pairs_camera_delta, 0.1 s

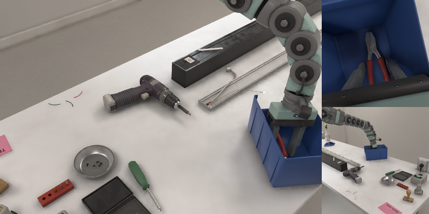R 333 122 941, -8 86 50, -99 -2 -13, 56. Base. Camera 747, 1 -74 -68

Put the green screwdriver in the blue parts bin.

position x=+4 y=-28 z=-24 rotation rx=+0.0 ry=+0.7 rz=-0.7 grip=-15 | base forward=+0 left=+0 turn_left=+0.0
